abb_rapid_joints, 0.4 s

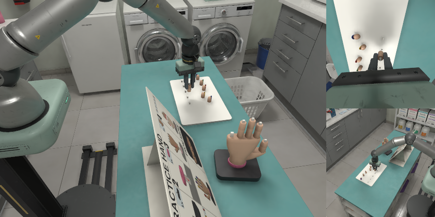R joints -17 57 4 76 -4 47 101, 633 210 79, 0 0 -100, -98 -19 0, 16. Torso joints 593. Base. Camera 451 -583 623, 6 77 -64, 99 -12 -5
MoveAbsJ [-17.2,57.0,3.8,75.9,-4.3,47.1,101.4], vmax, fine, tool0;
g_MoveTo 16.0;
Set_torso [593.3];
Set_base [0.0,0.0,0.0];

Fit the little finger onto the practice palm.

MoveAbsJ [-6.3,51.8,7.7,80.0,-7.7,48.8,79.1], vmax, fine, tool0;
g_MoveTo 0.2;
